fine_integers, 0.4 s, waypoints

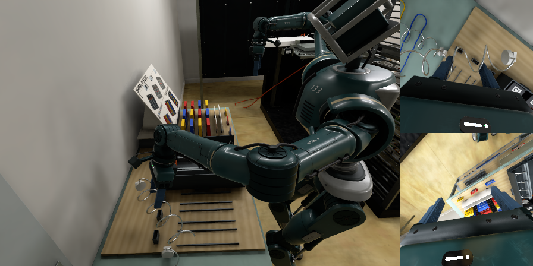R 344 -335 346, 0 0 -100, 0 100 0, 110. L 546 422 167, 19 31 -93, 66 -74 -11, 62. Base. Camera 250 776 678, 30 -78 -55, -94 -33 -5
34438,-33533,34559,0,-31416,12,11000,54601,42170,16675,-27051,-10053,-4236,6243,0,0,0

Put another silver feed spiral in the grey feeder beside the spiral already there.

34423,-33543,34515,-2,-31417,1,11000,53623,27328,16658,-24122,-15193,-3467,5642,-4,-4,1
